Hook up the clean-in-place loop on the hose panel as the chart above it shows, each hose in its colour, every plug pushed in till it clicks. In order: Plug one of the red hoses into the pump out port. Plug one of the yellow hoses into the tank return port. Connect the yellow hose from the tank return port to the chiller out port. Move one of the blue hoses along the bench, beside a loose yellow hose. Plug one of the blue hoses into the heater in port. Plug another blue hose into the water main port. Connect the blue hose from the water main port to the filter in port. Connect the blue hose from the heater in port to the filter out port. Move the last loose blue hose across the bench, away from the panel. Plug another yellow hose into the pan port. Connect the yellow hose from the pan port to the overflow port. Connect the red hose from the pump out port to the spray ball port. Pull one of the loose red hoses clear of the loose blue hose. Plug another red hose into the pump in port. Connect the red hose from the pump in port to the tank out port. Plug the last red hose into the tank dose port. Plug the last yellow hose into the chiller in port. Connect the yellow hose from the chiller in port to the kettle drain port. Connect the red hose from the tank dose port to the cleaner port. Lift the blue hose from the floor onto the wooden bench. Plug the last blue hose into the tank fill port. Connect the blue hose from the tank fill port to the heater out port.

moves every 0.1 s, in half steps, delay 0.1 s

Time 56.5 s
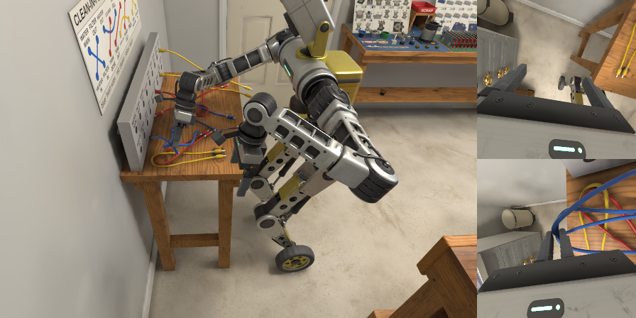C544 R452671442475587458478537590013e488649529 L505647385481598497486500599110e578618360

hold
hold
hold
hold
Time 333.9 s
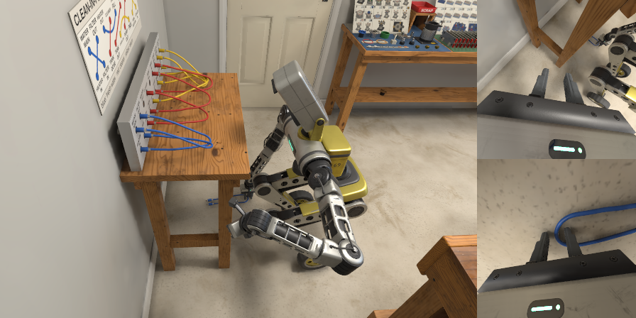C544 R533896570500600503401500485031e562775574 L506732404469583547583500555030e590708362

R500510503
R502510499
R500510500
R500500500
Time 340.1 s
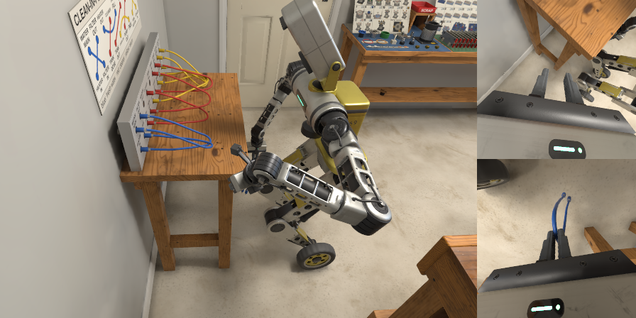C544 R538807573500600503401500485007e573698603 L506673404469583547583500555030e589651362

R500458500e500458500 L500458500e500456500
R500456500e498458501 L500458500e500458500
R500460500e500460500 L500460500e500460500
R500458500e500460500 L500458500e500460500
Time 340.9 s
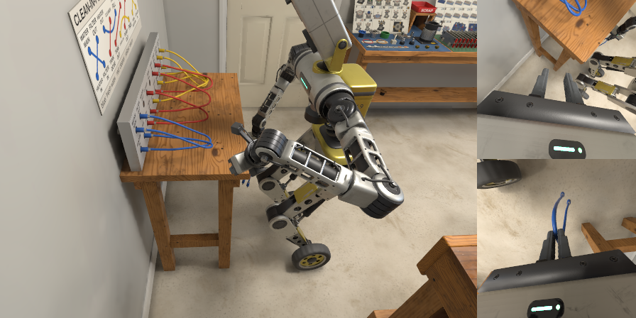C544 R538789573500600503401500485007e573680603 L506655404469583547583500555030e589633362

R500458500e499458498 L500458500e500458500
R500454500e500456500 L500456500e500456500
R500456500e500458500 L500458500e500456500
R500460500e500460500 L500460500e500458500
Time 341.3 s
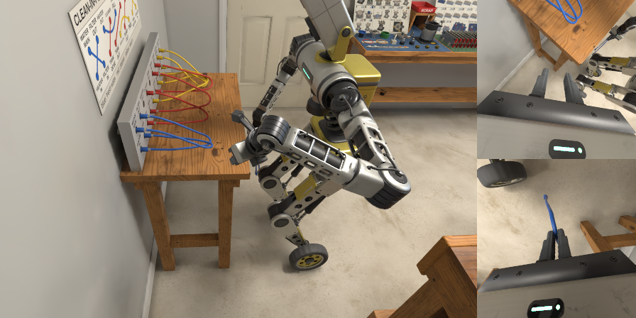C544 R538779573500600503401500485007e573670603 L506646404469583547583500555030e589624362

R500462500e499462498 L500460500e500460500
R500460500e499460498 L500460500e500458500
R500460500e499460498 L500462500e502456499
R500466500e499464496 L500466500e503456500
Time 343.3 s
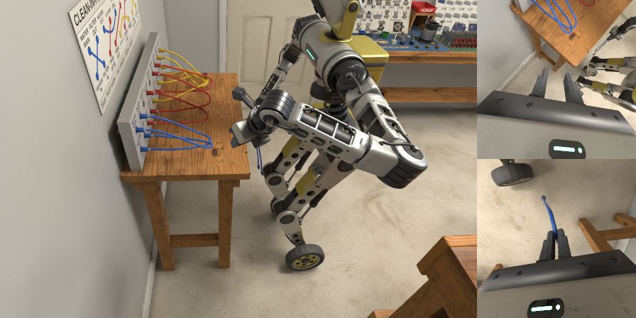C544 R538766573500600503401500485007e573656602 L506632404469583547583500555030e590608362

hold
hold
hold
hold
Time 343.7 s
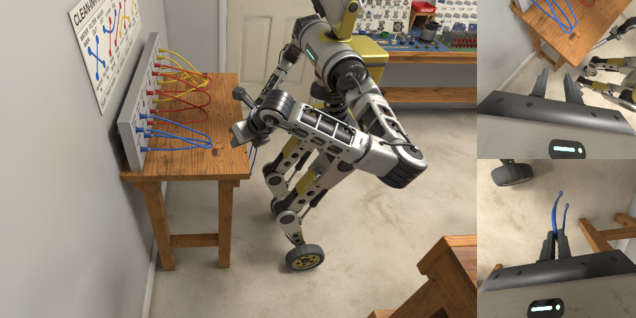C544 R538766573500600503401500485007e573656602 L506632404469583547583500555030e590608362

hold
hold
hold
hold
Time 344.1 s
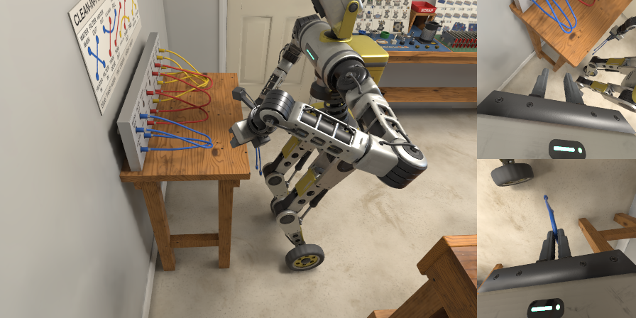C544 R538766573500600503401500485007e573656602 L506632404469583547583500555030e590608362

hold
hold
hold
hold
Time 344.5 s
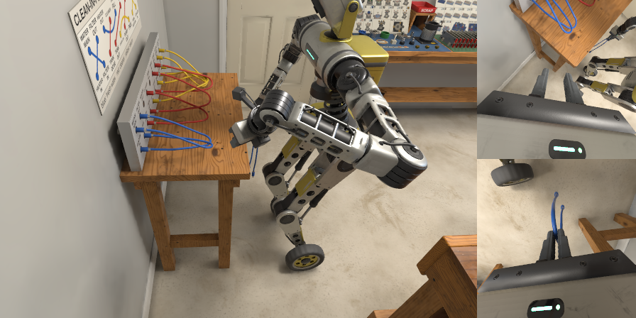C544 R538766573500600503401500485007e573656602 L506632404469583547583500555030e590608362

hold
hold
hold
hold
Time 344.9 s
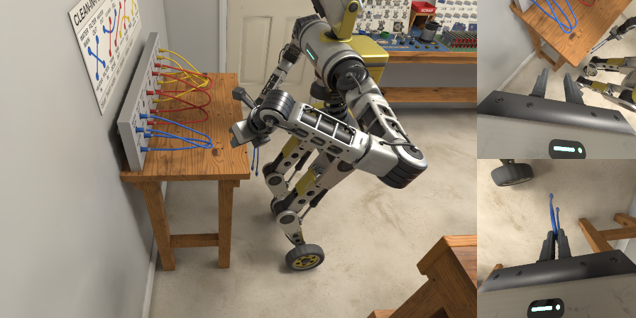C544 R538766573500600503401500485007e573656602 L506632404469583547583500555030e590608362

hold
hold
hold
hold
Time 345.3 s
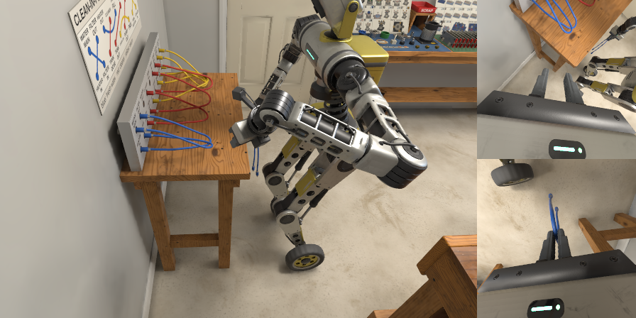C544 R538766573500600503401500485007e573656602 L506632404469583547583500555030e590608362

hold
hold
hold
hold
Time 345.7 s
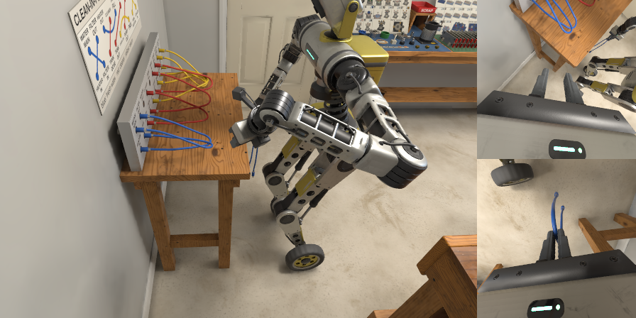C544 R538766573500600503401500485007e573656602 L506632404469583547583500555030e590608362

hold
hold
hold
hold
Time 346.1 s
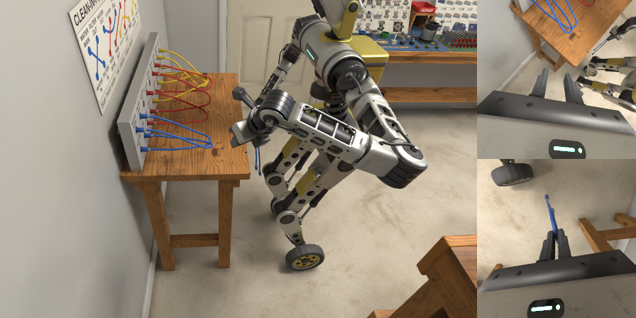C544 R538766573500600503401500485007e573656602 L506632404469583547583500555030e590608362

hold
hold
hold
hold
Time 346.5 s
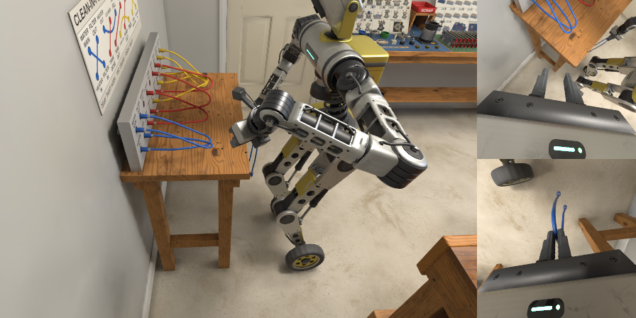C544 R538766573500600503401500485007e573656602 L506632404469583547583500555030e590608362

hold
hold
hold
hold
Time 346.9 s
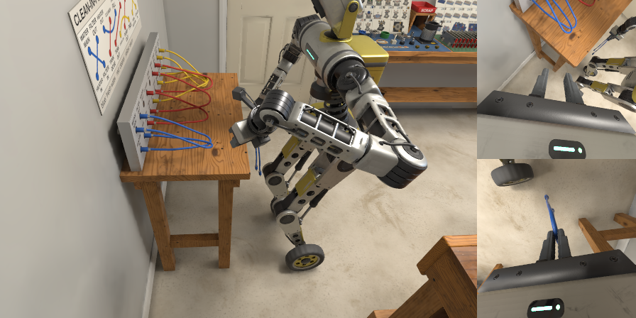C544 R538766573500600503401500485007e573656602 L506632404469583547583500555030e590608362

hold
hold
hold
hold
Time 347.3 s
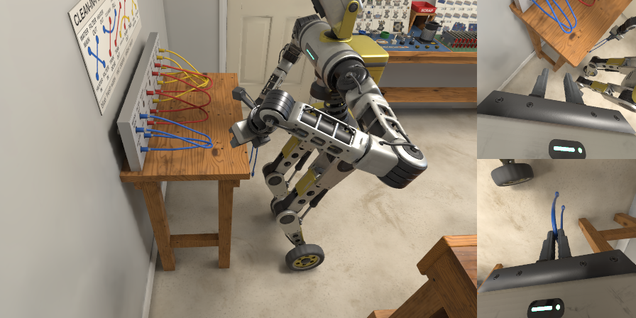C544 R538766573500600503401500485007e573656602 L506632404469583547583500555030e590608362

hold
hold
hold
hold
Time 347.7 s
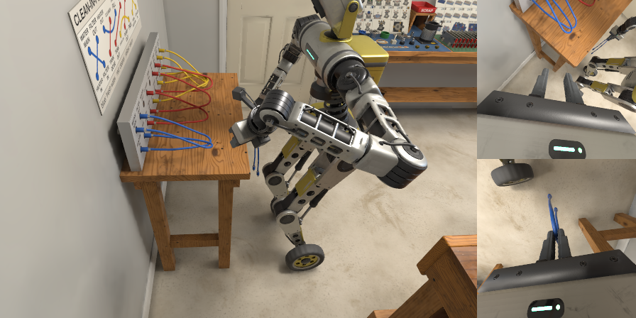C544 R538766573500600503401500485007e573656602 L506632404469583547583500555030e590608362

hold
hold
hold
hold
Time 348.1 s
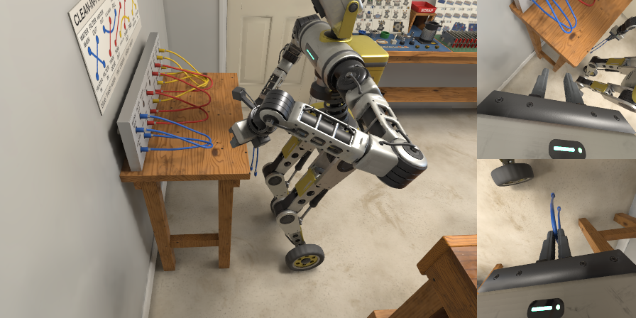C544 R538766573500600503401500485007e573656602 L506632404469583547583500555030e590608362

hold
hold
hold
hold
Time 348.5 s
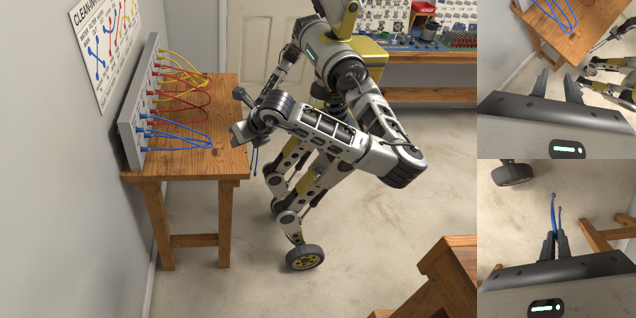C544 R538766573500600503401500485007e573656602 L506632404469583547583500555030e590608362

hold
hold
hold
hold
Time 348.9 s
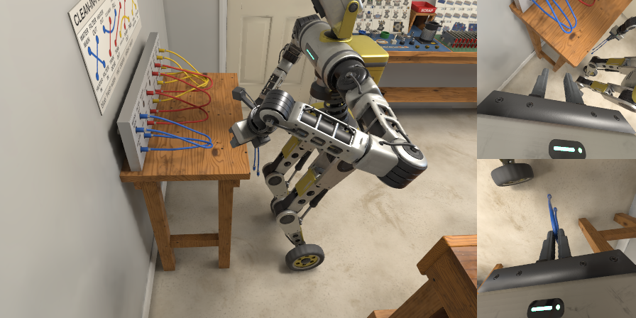C544 R538766573500600503401500485007e573656602 L506632404469583547583500555030e590608362

hold
hold
hold
hold
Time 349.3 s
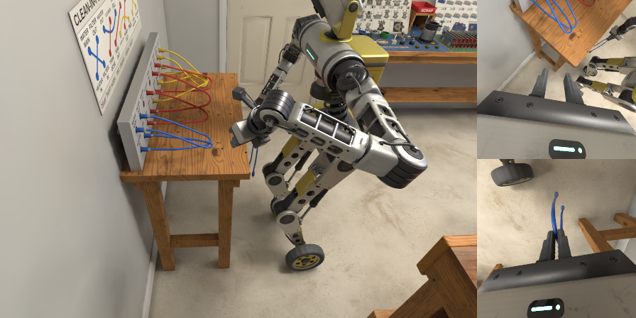C544 R538766573500600503401500485007e573656602 L506632404469583547583500555030e590608362

hold
hold
hold
hold
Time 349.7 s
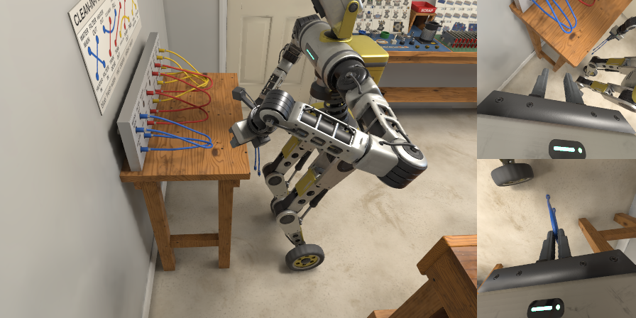C544 R538766573500600503401500485007e573656602 L506632404469583547583500555030e590608362

hold
hold
hold
hold
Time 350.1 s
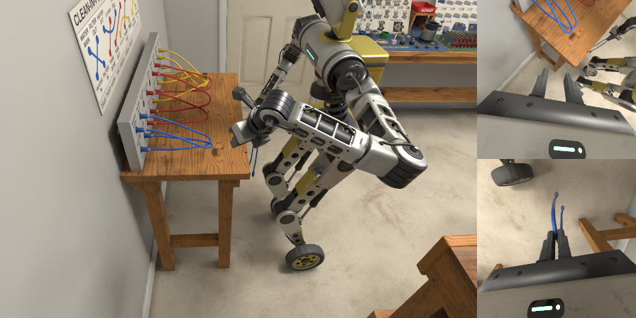C544 R538766573500600503401500485007e573656602 L506632404469583547583500555030e590608362

hold
hold
hold
R514484499501494494500
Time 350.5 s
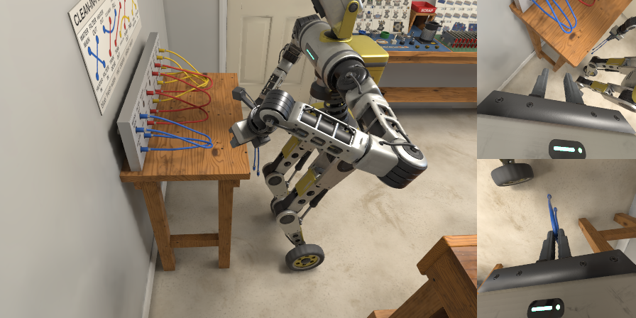C544 R538766573500600503401500485007e573656602 L506632404469583547583500555030e590608362

R527468496498486488500
R542454494496478483500
R551444492497474477500
R555436494498472476500
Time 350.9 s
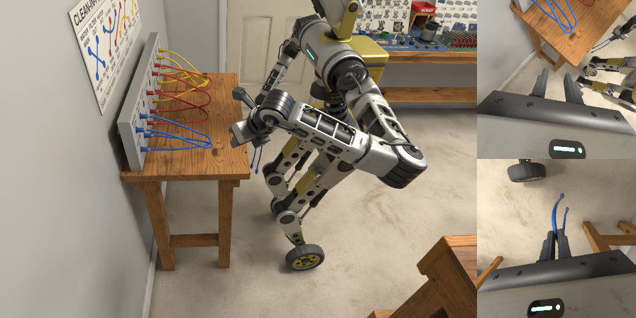C544 R546757572511599502405511470007e571649608 L506632404469583547583500555030e590608362

R554432497500472474500
R551430497500474474500
R546428496500478474500
R538424492500482474500
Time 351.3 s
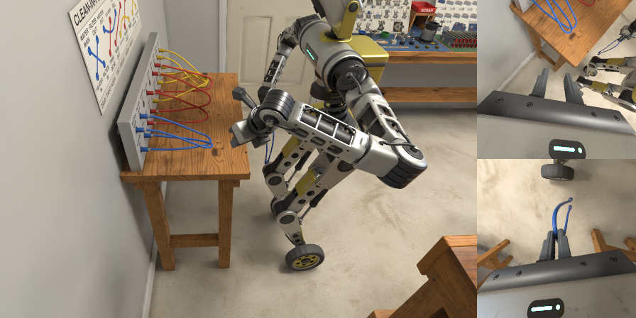C544 R557742571528596506416527453007e568640613 L506632404469583547583500555030e590608362

R525422487501486476500
R508424481499492477500
R489426478498500478500
R475428476496506483500
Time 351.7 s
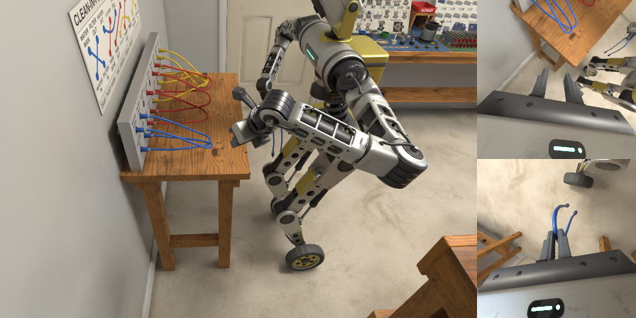C544 R559725567543590507425540448007e564635615 L506632404469583547583500555030e590608362

R467430473496510485500
R464434472495514488500
R463436474494516489500
R460436473493516488500
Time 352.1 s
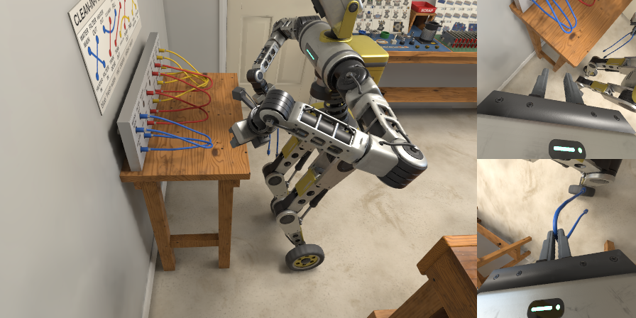C544 R552710561551586499424545453007e560632616 L506632404469583547583500555030e590608362

R459436472493516488500
R459436472494516489500
R457434473494516489500
R462432472493514488500
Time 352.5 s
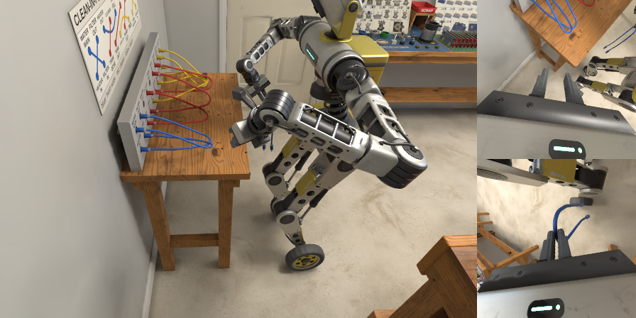C544 R542696556558581489423549460007e556632615 L506632404469583547583500555030e590608362

R466432471492514491500
R469432471492514494500
R473430470491510495500
R478428467487506497500
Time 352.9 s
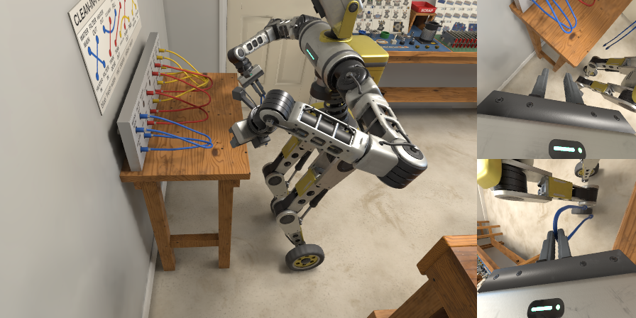C544 R536681549560577479422551464007e552633613 L506632404469583547583500555030e590608362

R481426464487504500500
R489428465487502503500
R499430464487498506500
R504430463485494507500e478490495
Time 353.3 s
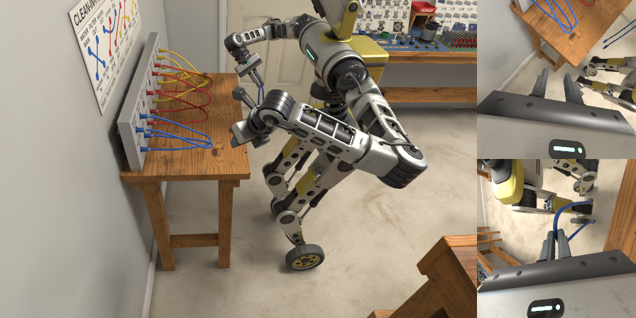C544 R533665542558576471420546460007e548633612 L506632404469583547583500555030e590608362

R504428463484492508500e474488493
R502430465484492508500
R502432465484492508500
R504430463484492508500
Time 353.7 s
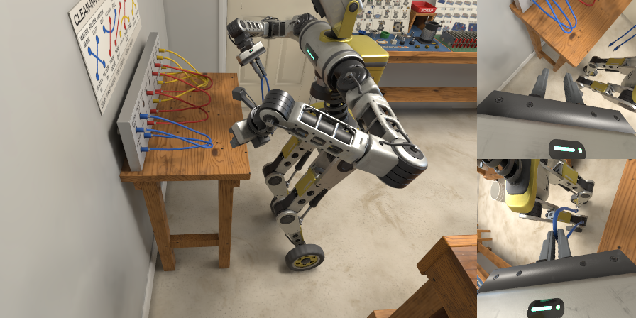C544 R534650534555576466420535451007e541632609 L506632404469583547583500555030e590608362

R505428462483492511500
R501430458483490514500
R498434453483490514500
R492438449484490518500e437480458
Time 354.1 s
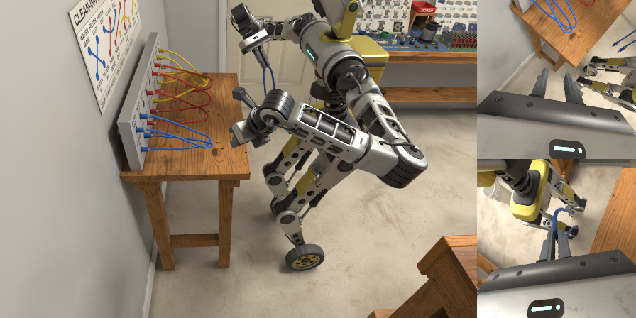C544 R534635525549577460421520442007e530633602 L506632404469583547583500555030e590608362

R485442447485488523500e437468461
R480448444483488527500
R475454438483490530500
R471458436484492531500
